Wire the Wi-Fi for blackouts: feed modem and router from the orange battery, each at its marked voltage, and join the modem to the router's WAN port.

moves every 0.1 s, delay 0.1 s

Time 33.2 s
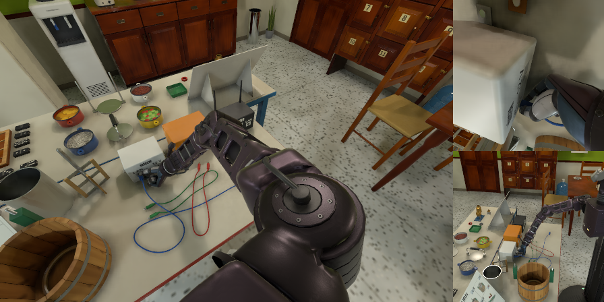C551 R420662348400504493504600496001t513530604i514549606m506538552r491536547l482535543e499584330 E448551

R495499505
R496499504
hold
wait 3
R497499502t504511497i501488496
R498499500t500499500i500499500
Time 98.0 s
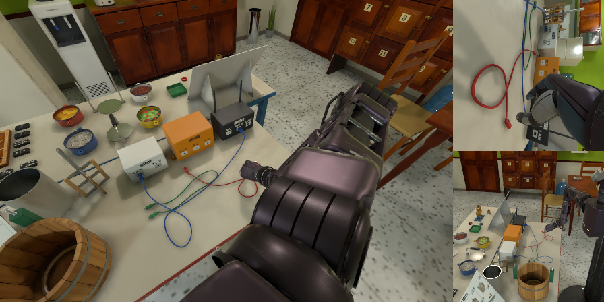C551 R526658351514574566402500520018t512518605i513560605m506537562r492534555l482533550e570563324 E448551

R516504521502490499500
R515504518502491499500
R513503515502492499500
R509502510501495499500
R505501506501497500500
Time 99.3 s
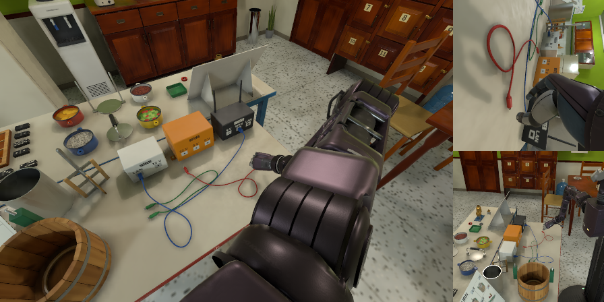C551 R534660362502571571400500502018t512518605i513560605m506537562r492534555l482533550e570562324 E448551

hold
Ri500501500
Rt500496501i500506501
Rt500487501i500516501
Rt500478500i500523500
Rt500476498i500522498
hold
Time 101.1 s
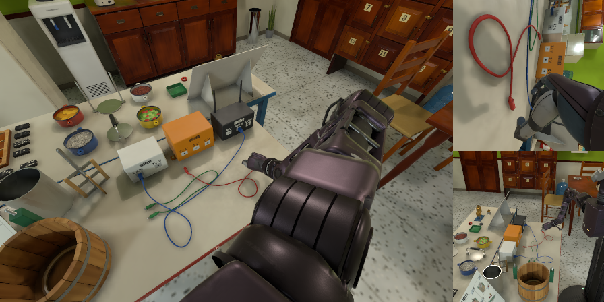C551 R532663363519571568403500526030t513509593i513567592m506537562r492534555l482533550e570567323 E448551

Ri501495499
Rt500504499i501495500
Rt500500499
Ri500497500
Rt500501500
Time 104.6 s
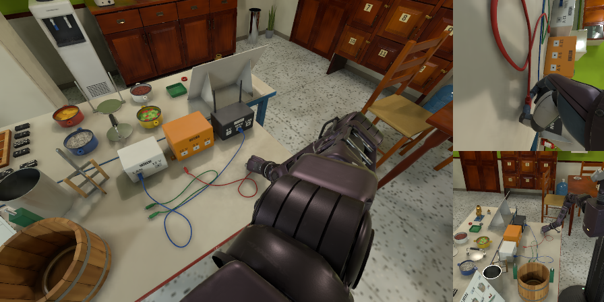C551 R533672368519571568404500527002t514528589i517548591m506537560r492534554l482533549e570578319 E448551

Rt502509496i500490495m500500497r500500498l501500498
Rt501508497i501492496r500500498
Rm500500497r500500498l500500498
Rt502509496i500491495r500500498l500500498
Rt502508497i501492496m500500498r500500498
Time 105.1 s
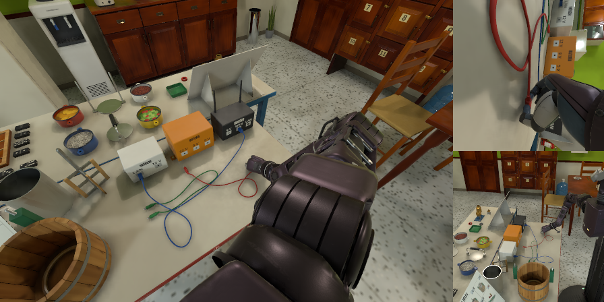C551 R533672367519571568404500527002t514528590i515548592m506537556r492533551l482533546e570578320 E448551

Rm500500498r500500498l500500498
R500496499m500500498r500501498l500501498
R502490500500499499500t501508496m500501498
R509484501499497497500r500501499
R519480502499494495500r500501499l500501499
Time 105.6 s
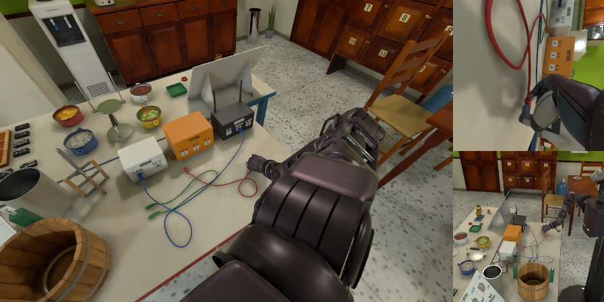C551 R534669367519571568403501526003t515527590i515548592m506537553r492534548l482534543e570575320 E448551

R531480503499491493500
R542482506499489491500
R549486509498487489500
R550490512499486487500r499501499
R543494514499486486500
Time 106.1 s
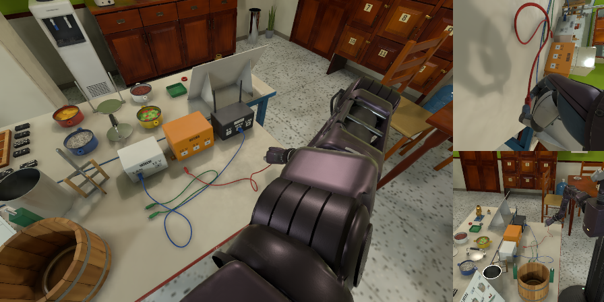C551 R554661371516570570402516507003t515527590i515548592m506538553r492535548l482535542e569560325 E448551

R532497516499486486500
R515499518500486486500
R496500520501487486500
R476500519502488486500
R459500516502488486500t501509496i502491495
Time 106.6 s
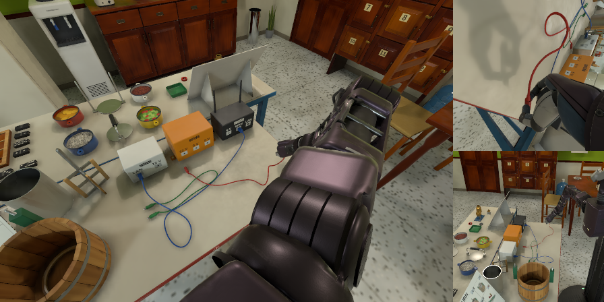C551 R563660380515566574410540483003t515527590i515548592m506538553r491536547l482535542e569560325 E448551

R449498512502488487500t501511495i502490494
R444495508503488488500t502513493i503488492
R443494504503489490500t502515492i503487491
R443494502503490491500t502516491i503485489
R443493502503491492500t502518490i504484488e495525498
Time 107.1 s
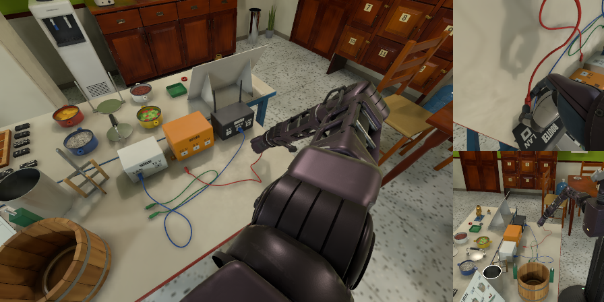C551 R537659386513559580425559469003t515528590i515548592m506538553r491536547l482535542e568564325 E448551

R444492503503492492500
R448493505503493493500t502519489i504482488
R454494506503494495500
R463495506502495496500
R472496505501496497500
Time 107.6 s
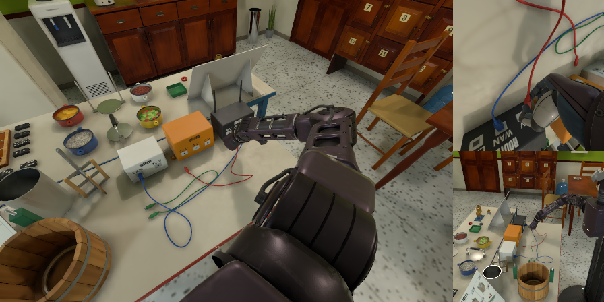C551 R510655389509553584438569463002t515528591i515547592m506538553r491536547l482535542e562578325 E448551

R482497502
R492499500501499499500t501516491i503486490
Rt501511495i502490494m500500499r500501499
Rt501510495i502491494
R500499499
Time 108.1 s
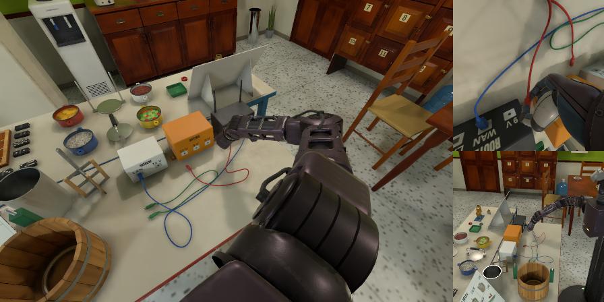C551 R504654391508552585441571462002t515528591i515547592m506538552r491536547l482535542e557582326 E448551

hold
hold
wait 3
R501500499
hold
hold
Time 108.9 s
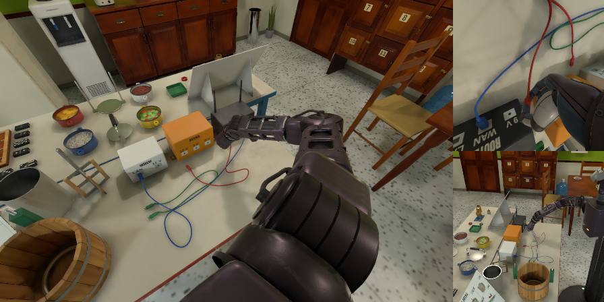C551 R504654391508552585441571462002t515528590i516548592m506538552r491537546l482535542e557582326 E448551

hold
R502503502501499501500
R505507506502497501500
R508513510503495502500
R510516513504494503500
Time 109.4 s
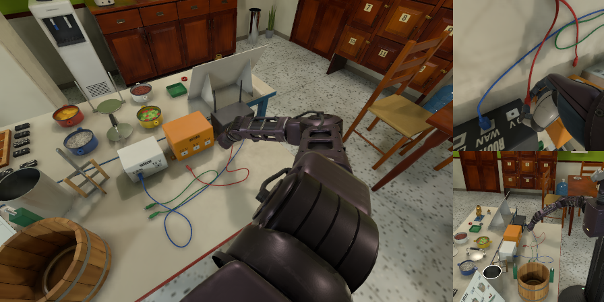C551 R506656393505551586441571462002t515528590i516548592m506538552r491537546l482535542e557583326 E448551

R510517514504494503500
R508514513505494503500i501490494m500500501
R505509510504495502500
R502504506503497501500
R499500505502498501500
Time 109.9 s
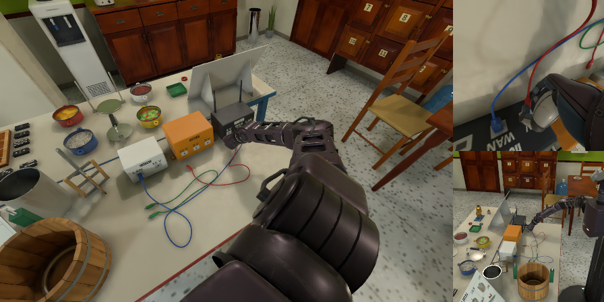C551 R510664400494545589441571461003t515528591i515548592m506538553r491537546l482535542e554587325 E448551

R497499504
R496499503
R496500503
R496499503
R496499503
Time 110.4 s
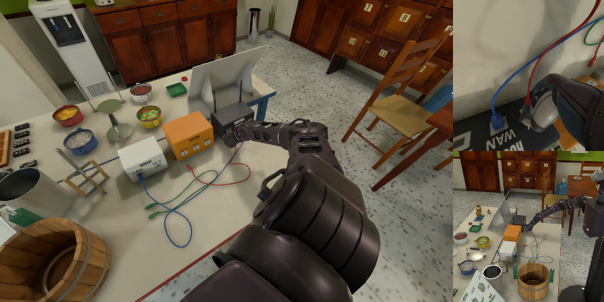C551 R509664402493544590441571461003t515528591i515548592m506538553r491537546l482535542e551589326 E448551

R497499502
R498499502
R498499502
R497498502t501513494i502488493
Rt501514493i503486491
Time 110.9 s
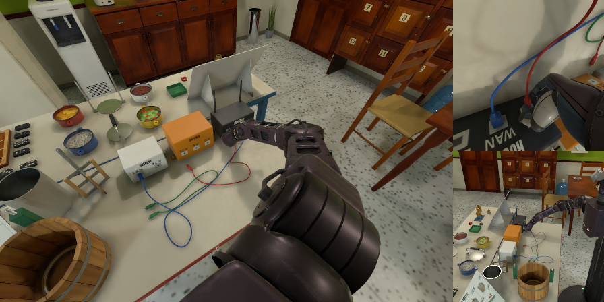C551 R508664404493544590441571461003t515528590i516547592m506538553r491537546l482535542e549590326 E448551

Rt501516492i503485490
Rt502518490i503483488
Rt502519489i504482487
hold
hold
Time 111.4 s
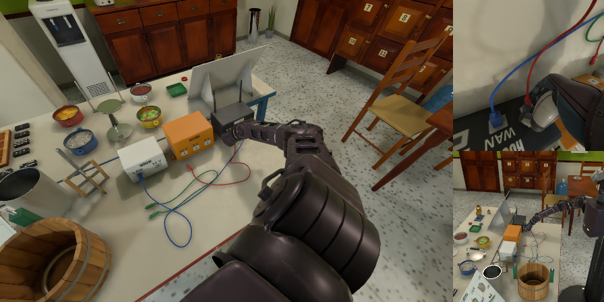C551 R508664404493544590441571461002t515528590i515548592m506538553r491537546l482535542e549590326 E448551

R498498502499499499500
R497498503498498498500
R497497504497497498500
R496497505498497499500
R495497506499498499500
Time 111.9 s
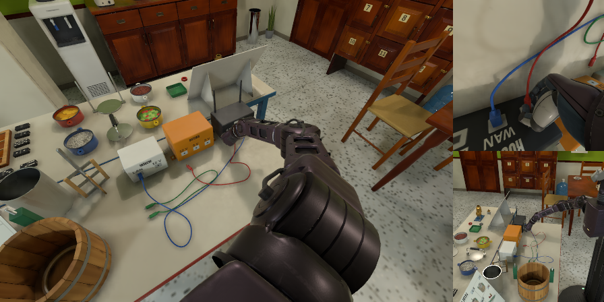C551 R507664405491547588444571456002t516528590i515548592m506538553r491537546l482535542e547590327 E448551

R495497507
R495498507
R495498507
hold
hold
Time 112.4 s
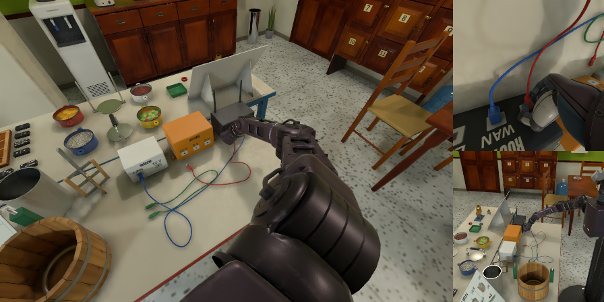C551 R506664406490548587446571455002t517528590i515548592m506538553r491537546l482535542e544591328 E448551

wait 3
R498498503t499510495i502490494
R499498501t499500500i500499500
R499498500t500498500i500502500
R499498500500500500500t500495500i499504500
R500497496t499492501i499509500m500499502r500499501l500500501
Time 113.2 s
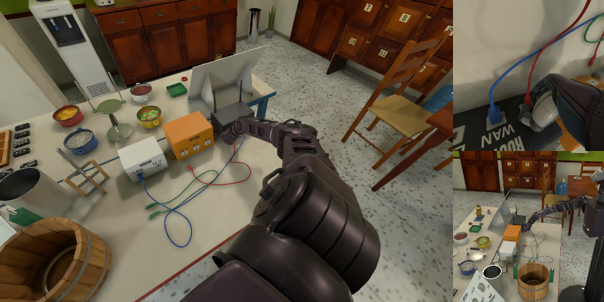C551 R507663406490548587446571455003t517528590i515549592m506538553r491537546l482535542e545591327 E448551

R502495490t498494501i499509500m500499506r500498505l500499503
R504493484t498498501i500506500m500498506r500499504l501498505
R505491480t498501500i500501500m500499506r500499506l500499503
R504488477499500502500m500500504l501498503
R503484473498499504500r500499504l501499502
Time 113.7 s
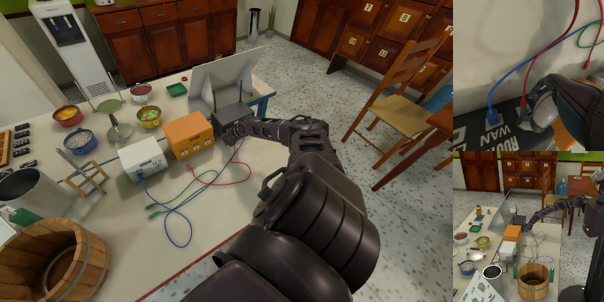C551 R508661401490548587446571455013t515522591i514558592m506536559r491535551l482533546e553586327 E448551

R502483465497499508500m500501502l501499502
R501486456495499511500
R496492449492499513500r500500501l500500501
R490498447489499514500
R479503452487501512500e508497495
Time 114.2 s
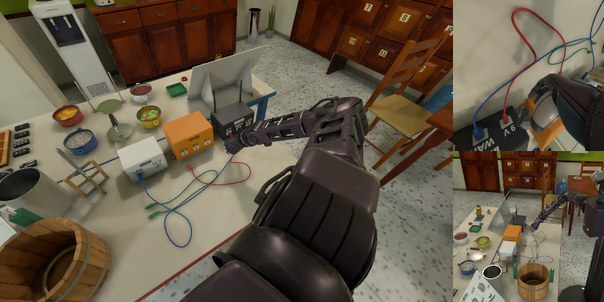C551 R509655382482552583437559450012t515522591i514557592m506537562r492534555l482532549e565571326 E448551

R468505458485504509500l500501501e503516493
R457506468485506505500
R449505478485507503500
R446504487485506502500
R446504492485505502500
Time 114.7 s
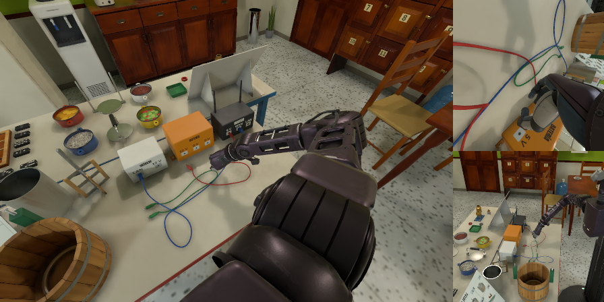C551 R491658364479568570425535444012t515522591i514557592m506537562r492534555l482533550e564580323 E448551

R452503494488500506500
R461502495492496511500
R474502496496493514500
R484502498498491515500
R491506501499491514500
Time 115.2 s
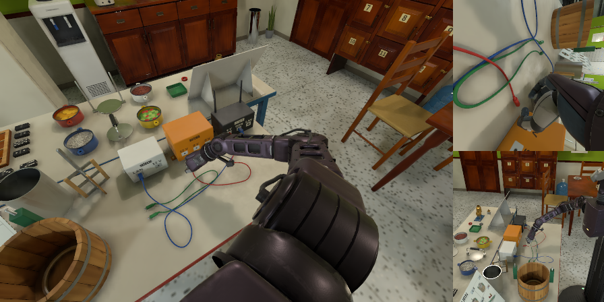C551 R469660360468577556424514437012t515522591i514557592m506537562r492534555l482533550e552595322 E448551

R493510502499492512500
R496508501499495508500
R498502500
hold
hold
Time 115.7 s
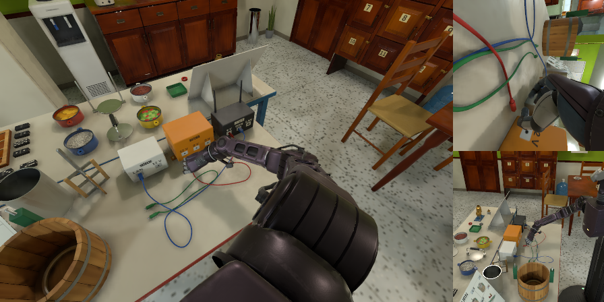C551 R466663361450571549430499429012t515522591i514557592m506537562r492534555l482533550e547603317 E448551

hold
R498504502
R496509504500500499500
R493512506499500499500
R493514505498500498500
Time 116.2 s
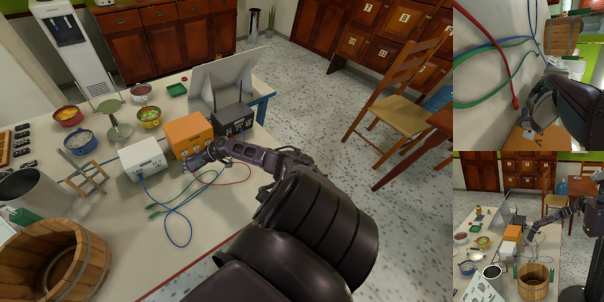C551 R465666362450571549430500429012t515522591i514557592m506537562r492534555l482533550e545604317 E448551

R495513503498501498500
R498510501499501498500
R500507500499501498500
R501505500
R500503499
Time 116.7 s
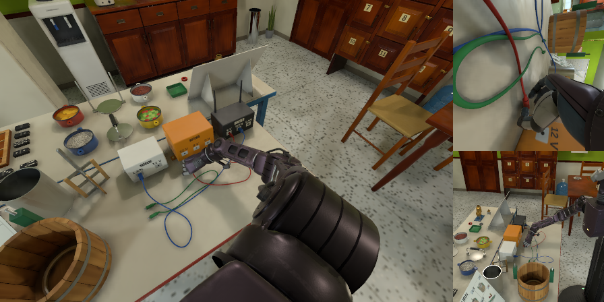C551 R463671364453574548429500430012t515522591i514557592m506537562r492534555l482533550e538607317 E448551

hold
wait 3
Rt500505500i501495500
hold
Ri500495500
Ri500495500
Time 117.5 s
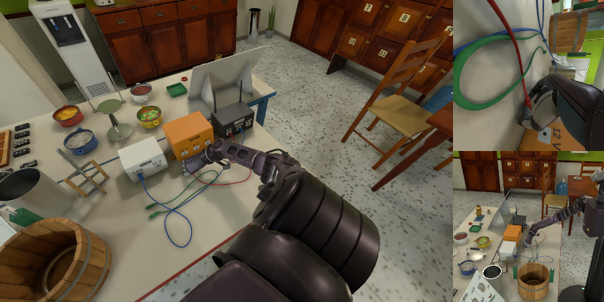C551 R463672364453574548429500430007t515525591i515554592m506537562r492534555l482533550e537607316 E448551

Ri500495500
Rt500501500i501495500
Rt500498499i500499499
Rt501506497i502493496m500500499r500500499l500500499
Rt502513492i503488491m500500497r500500497l500500498
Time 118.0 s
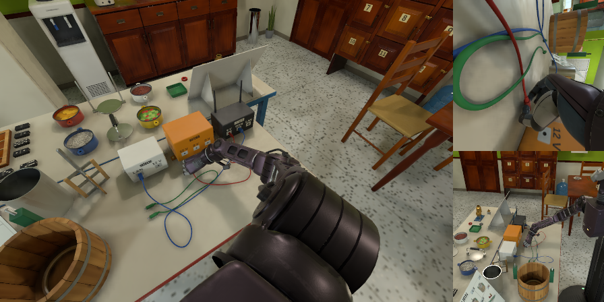C551 R463672364453574548429500430004t515527591i515549592m506537562r492534555l482533550e537607316 E448551

Rt502518490i503484489l501500498
Rm500500497l501500498
Rt502519490i504483489m500500497r500500498l501501498
Rr500500498
R500499499t502518489m500500497r500500498l500500498
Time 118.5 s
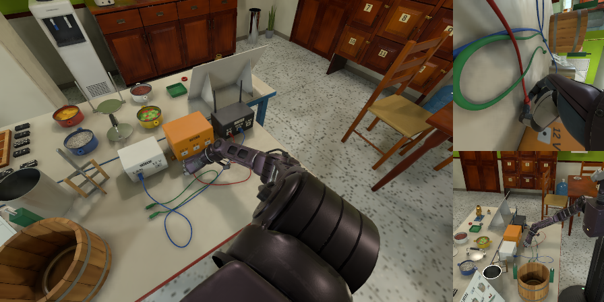C551 R463672364453574548429500430002t515528590i516548592m506537558r492534552l483533547e537607316 E448551

Ri504482487r500500498l500500498
R499499499
R499499499m500500498r500500498l500500498
hold
hold
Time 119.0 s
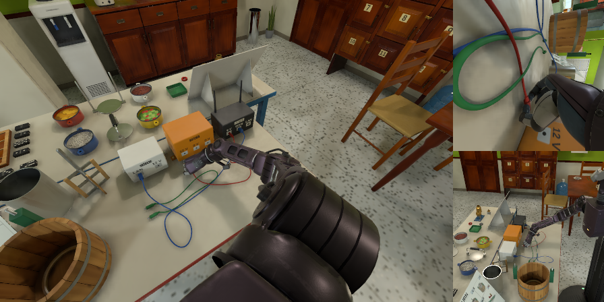C551 R463672364453574548429500430002t515528591i516548592m506537555r492534549l482534544e537607316 E448551

R500492500500501499500m500501498r500501499l500501499
R502484501501502497500
R506476503504504494500
R510471506507507491500
R514468509508510490500r500501499
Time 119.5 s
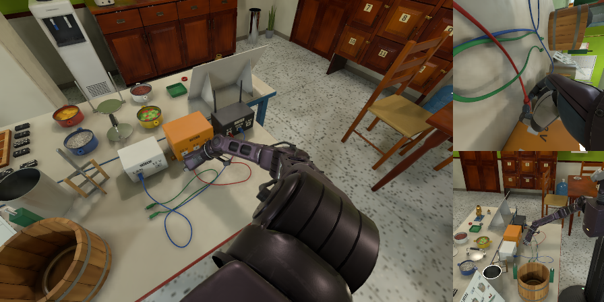C551 R465665365460575552426507433002t515528591i516548592m506538553r492535548l482535543e542603319 E448551

R517468511508511491500
R515473509507509493500e517469513
R512480507505507495500
R507489503503504497500
R502495501
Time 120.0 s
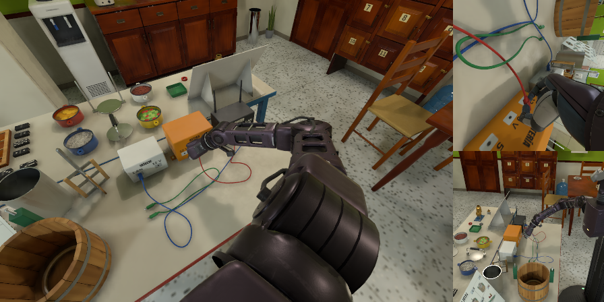C551 R473651371479572566419525447002t515528591i516548592m506538553r492535547l482535543e553587326 E448551

hold
hold
hold
hold
hold
hold
